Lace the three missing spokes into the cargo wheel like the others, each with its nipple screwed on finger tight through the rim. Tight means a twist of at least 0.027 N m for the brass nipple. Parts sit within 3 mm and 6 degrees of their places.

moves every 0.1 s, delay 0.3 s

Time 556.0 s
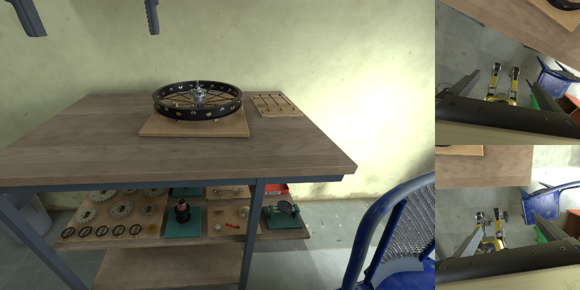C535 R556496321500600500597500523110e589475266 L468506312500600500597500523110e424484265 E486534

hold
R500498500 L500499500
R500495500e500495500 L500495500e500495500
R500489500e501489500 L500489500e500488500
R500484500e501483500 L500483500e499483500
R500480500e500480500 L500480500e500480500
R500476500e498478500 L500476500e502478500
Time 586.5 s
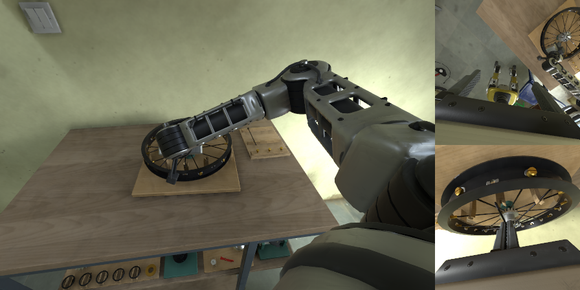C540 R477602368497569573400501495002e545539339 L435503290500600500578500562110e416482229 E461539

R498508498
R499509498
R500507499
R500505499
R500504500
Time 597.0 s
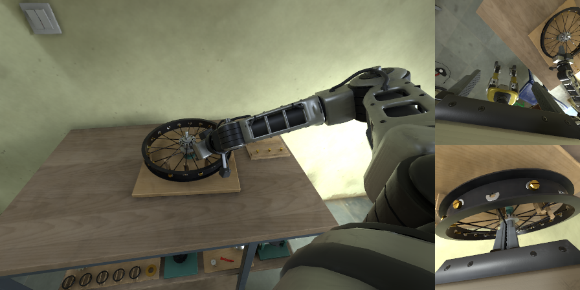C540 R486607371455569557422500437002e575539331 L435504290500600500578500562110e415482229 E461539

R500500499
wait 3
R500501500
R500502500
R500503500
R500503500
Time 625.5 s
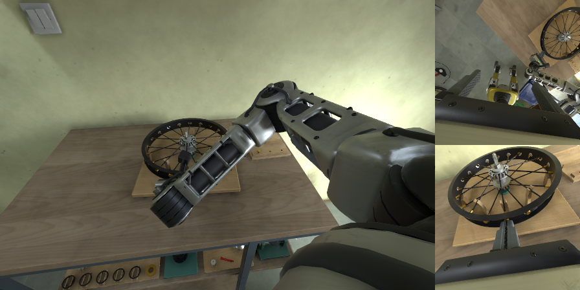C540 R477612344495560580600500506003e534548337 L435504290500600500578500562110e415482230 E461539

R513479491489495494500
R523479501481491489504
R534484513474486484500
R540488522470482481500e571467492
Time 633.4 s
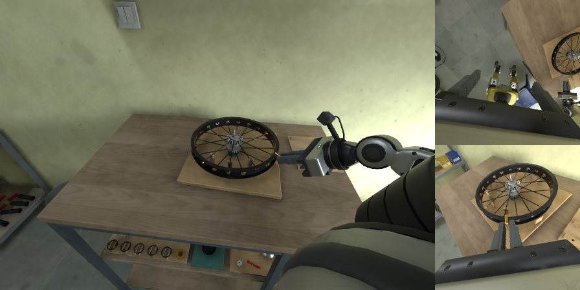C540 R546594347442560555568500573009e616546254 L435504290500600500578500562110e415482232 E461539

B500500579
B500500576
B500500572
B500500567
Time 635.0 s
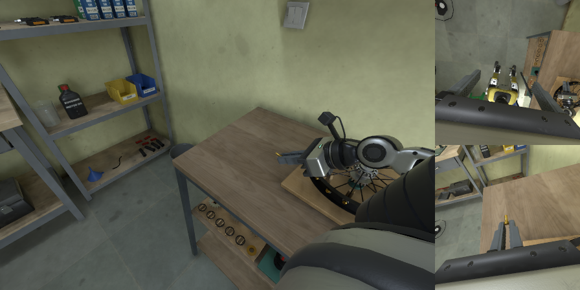C540 R546593347442559555568500573009e615546256 L435504290500600500578500562110e415482229 E461539

B561500501
B561501501
B557501501
B550500500
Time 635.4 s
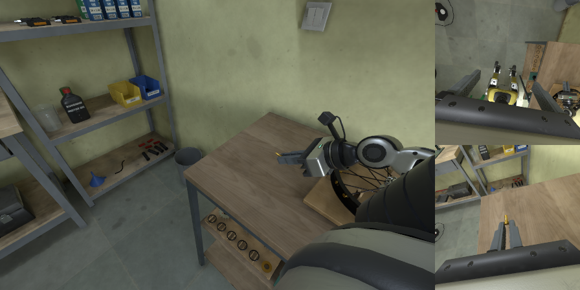C540 R546593347442560555568500573009e615546257 L435504290500600500578500562110e415482230 E461539

B540499500
B528500500
B514500500
B504500498
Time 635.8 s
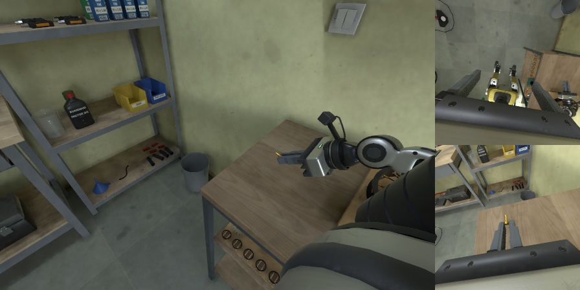C540 R546594347442560555569500573009e617546254 L435504291500600500578500562110e417482227 E461539

B499500491
B499500481
B500500471
R500500500 L500500501 B501500462
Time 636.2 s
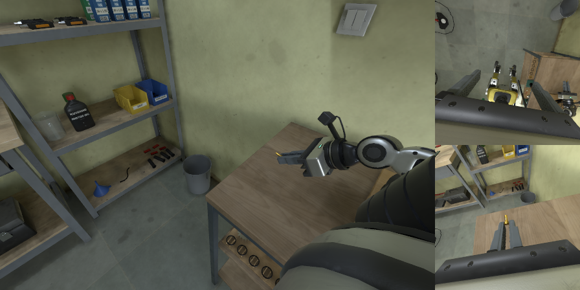C540 R546593347442560555569500573009e616546256 L435504291500600500578500562110e415482230 E461539

R501500500 B501500453
B500500445
R501500500 L501500501 B500500439
B500500433
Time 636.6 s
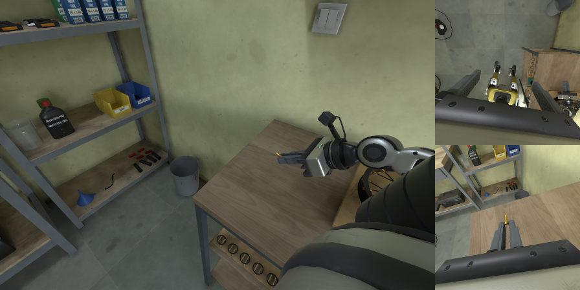C540 R546593347442560555568500573009e615546258 L435504291500600500578500562110e415482228 E461539

B500500428
B500500424
R501500500500501500500 B500500421
B500500419
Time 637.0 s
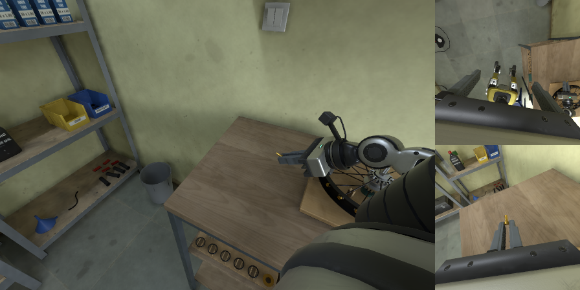C540 R546593347442560555568500573009e614546259 L435504291500600500578500562110e415482227 E461539

B500500419
B500500420
B500500422
B500500425
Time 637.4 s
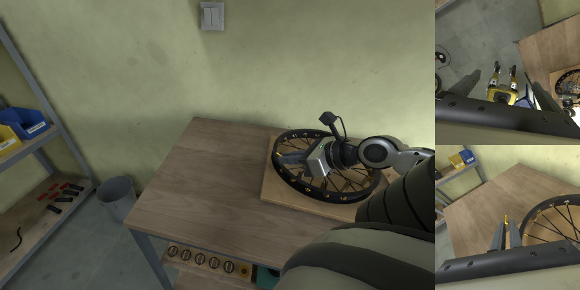C540 R546593347442560556569500572009e614546259 L435504291500600500578500562110e415482227 E461539

B500500430
B500500435
B500500441
R499500500 B500500448
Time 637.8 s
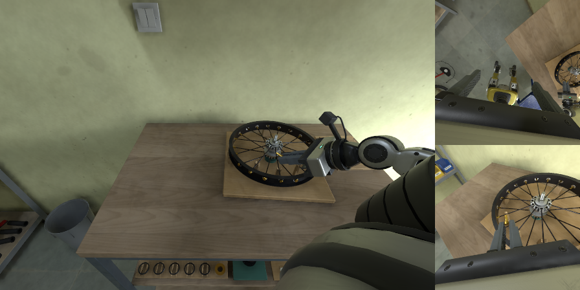C540 R546593347442560556569500572009e614546259 L435504291500600500578500562110e415482227 E461539

B500500456
B500500464
L500500499 B500500474
R499500500 B500500484
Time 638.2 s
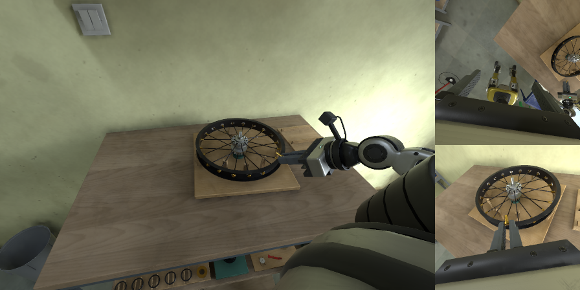C540 R546593347442560556569500572009e615546258 L435504291500600500578500562110e415482228 E461539

R499500500500499500500 L499500499 B500500493
R499500500
hold
hold
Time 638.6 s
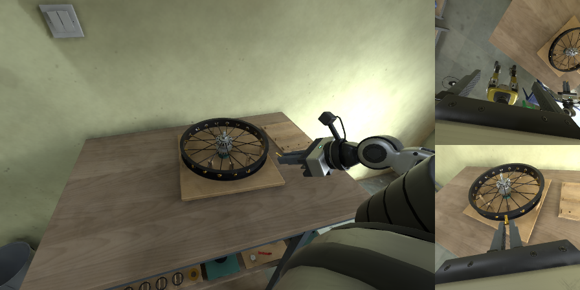C540 R546593347442560555569500572009e615546256 L435504291500600500578500562110e415482229 E461539

hold
R499505502
R498512503e502494511
R496519506e502491519
R495525508
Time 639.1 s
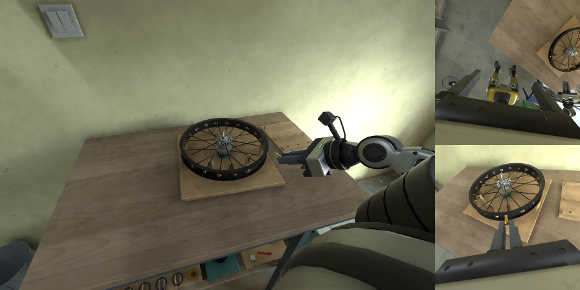C540 R546593347442560555568500573009e615546256 L435504290500600500578500562110e415482230 E461539

R493527509
R492528510
R492524509
R493518507
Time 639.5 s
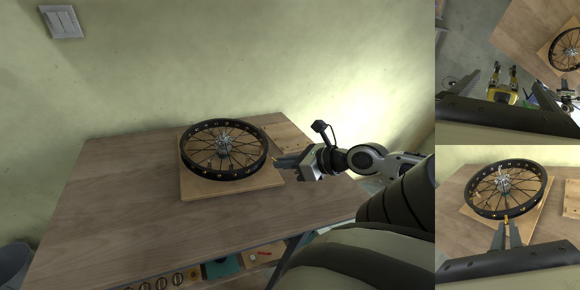C540 R544602349441560555568500573009e616545264 L435504290500600500578500562110e415482229 E461539

R495512505500501500500
R497507503
R498503501
hold
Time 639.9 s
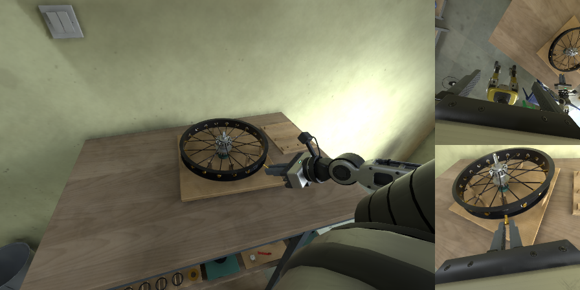C540 R541611353441560555568500573009e615549272 L435505290500600500578500562110e415482229 E461539

hold
R498499502
R496498503
R496498504
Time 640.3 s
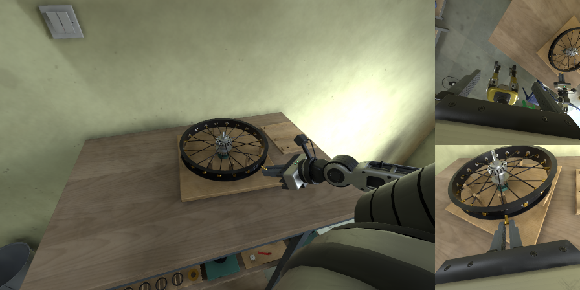C540 R540614354442560556569500572009e614552273 L435505290500600500578500562110e415482229 E461539

R496499503
R496499503
R496499503
R497500503
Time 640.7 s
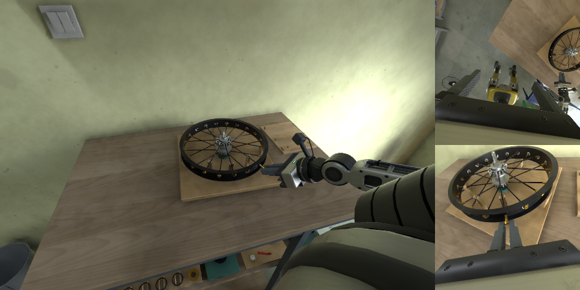C540 R539613355442560556569500572009e614553273 L435505290500600500578500562110e415482229 E461539

R499500503
R501500504
Re500500501
R502500503
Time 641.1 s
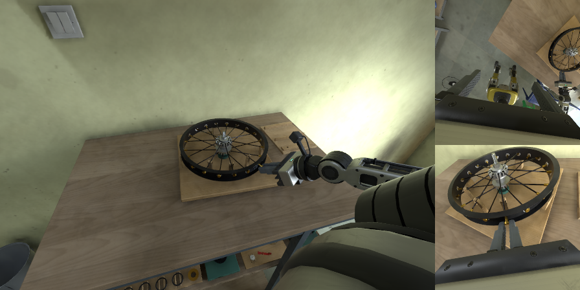C540 R537613356442560556569500572009e613555275 L435505290500600500578500562110e415482229 E461539

hold
hold
R500499503
R497499503
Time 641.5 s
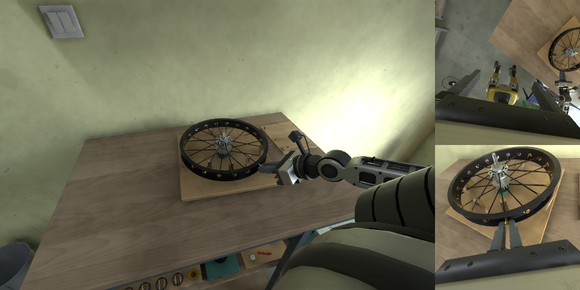C540 R537613357442560555568500573009e613554276 L435504290500600500578500562110e415482230 E461539

R496499504
R497499503
R498500502
hold
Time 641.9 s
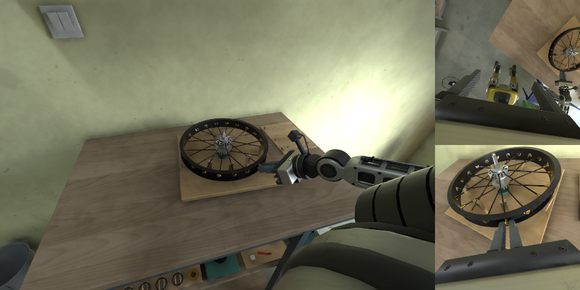C540 R537613357442560555569500573009e613555276 L435504290500600500578500562110e415482230 E461539

hold
R500500500500500500515
R500500500500500500511
hold
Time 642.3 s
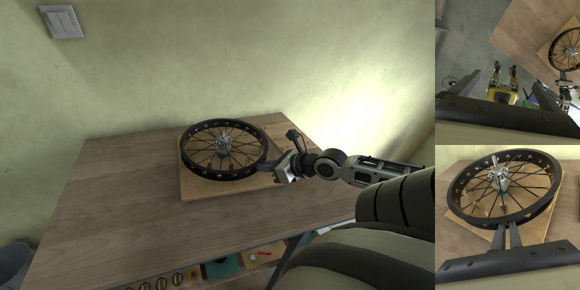C540 R535613358442560555569500573009e612557276 L435504290500600500578500562110e415482230 E461539

hold
hold
R504502496
R508503492
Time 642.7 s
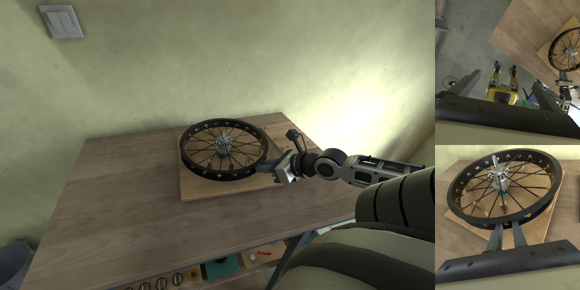C540 R535613358442560555569500573020e612556276 L435504290500600500578500562110e415482229 E461539

R508502492
R505502495
R503501498
hold
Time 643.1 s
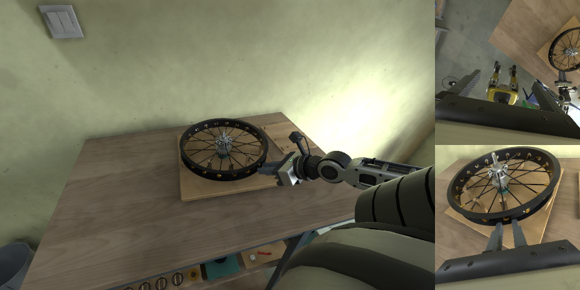C540 R538613356442560555569500573020e613555275 L435504290500600500578500562110e415482229 E461539

hold
R500500500500500500486
hold
hold
hold
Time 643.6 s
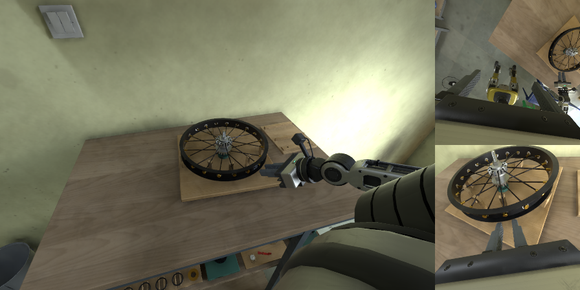C540 R539614355442560555569500573020e614553274 L435504290500600500578500562110e415482229 E461539

R499500501
R497500503
R496499504
R496498504e498508501
R496497504e498507500
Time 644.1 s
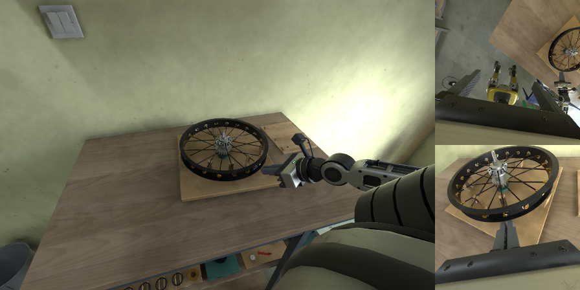C540 R538614355442560555569500573003e614553274 L435504290500600500578500562110e415482229 E461539

R496497503e499504501
R497498502
hold
hold
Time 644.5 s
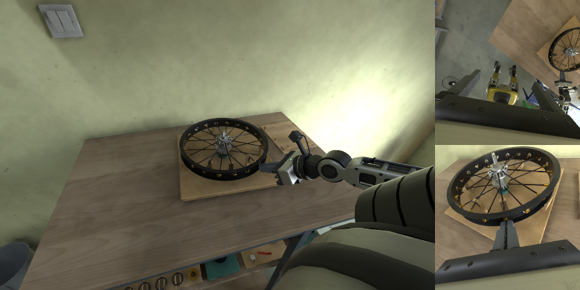C540 R537613357442560555569500573003e613556275 L435504290500600500578500562110e415482230 E461539

R501497499
R504495496500500500511
R510489491499500499500
R513483487498500497517
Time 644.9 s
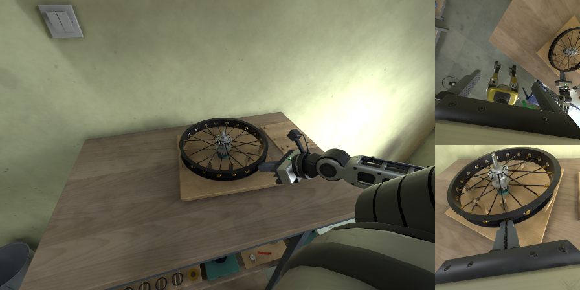C540 R536612357442560555569500572003e613556275 L435504290500600500578500562110e415482230 E461539

R510479490493500492500
R504479496487500486500
R497484503480500479500e495483545
R492489509476500475500e485481569
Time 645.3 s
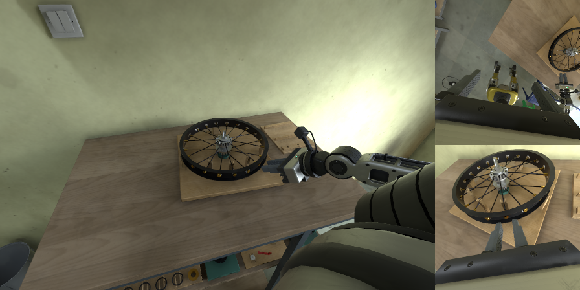C540 R540608354443562554569499572022e615551271 L435504290500600500578500562110e415482230 E461539

R487492514475500473500e470477585
R483494517475500473500e455475587
R482498517478500476500e448478575
R484500515483500480500e450481556
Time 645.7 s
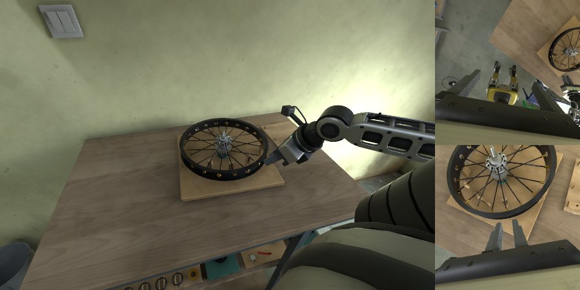C540 R540601354464587534569500573022e612543287 L435504290500600500578500562110e415482230 E461539

R489504509489500487500
R494504505494500494500
R498503502498500498500
hold
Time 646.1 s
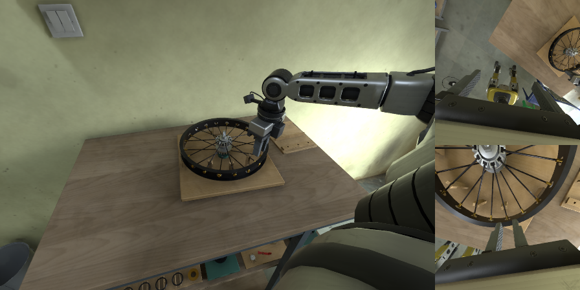C540 R533599361498600502569500573022e593533318 L435504290500600500578500562110e415482229 E461539

hold
hold
R501505499
R501510499501500499496
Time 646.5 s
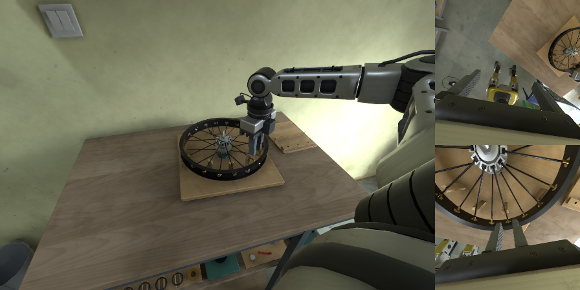C540 R531601362503600497569500573022e588532323 L435504290500600500578500562110e415482230 E461539

R501515499504501496500
R501517499508502493500
R501515500514503487500
R501511500519504482496
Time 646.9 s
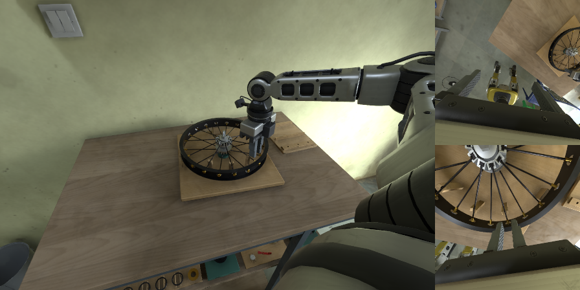C540 R531604362505600498569498573018e588532323 L435504290500600500578500562110e415482230 E461539

R500508501522504480500
R500506501521504480500
R500503500517503485500
R500502500510502491486
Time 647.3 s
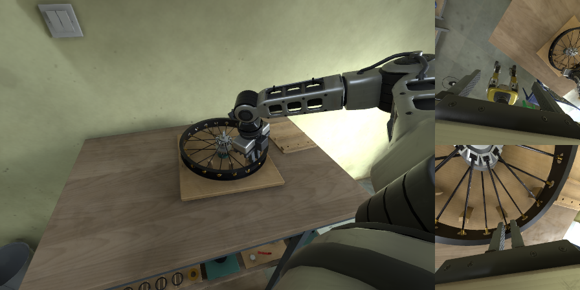C540 R532609362523596516569473567014e583533327 L435504290500600500578500562110e415482230 E461539

R501501500497500503500
R501502499483497515500
R501503498471495526500
R500504497463493533500
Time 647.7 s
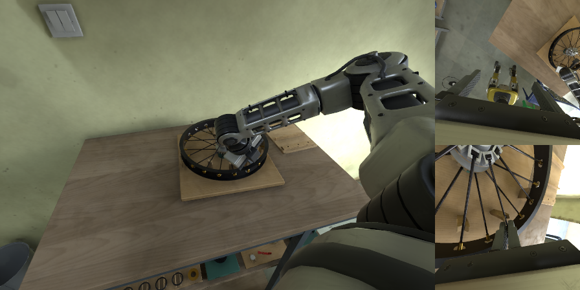C540 R532611362544582536562443554005e572534333 L435504290500600500578500562110e415482230 E461539

R499503497461492535500
R499502497463492535500e505513496 Le499500500
R499501497469494531500
R499500498475495525514
